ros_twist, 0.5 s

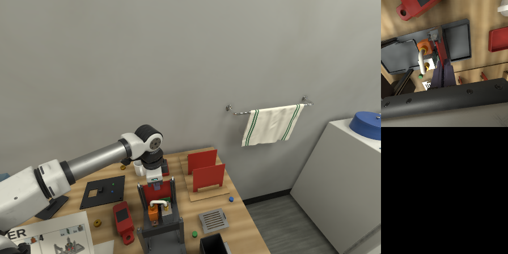R 663 9 150, 1 0 -100, 100 1 1, 2. Base. Camera 256 -20 679, 80 -19 -57, -23 -97 0

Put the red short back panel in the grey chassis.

twist: {linear: {x: 0.000, y: 0.000, z: -0.009}, angular: {x: 0.01, y: 0.00, z: 0.00}}
gripper: {position: 0.028}
cmd_vel: {linear: {x: 0.000, y: 0.000}, angular: {z: 0.000}}
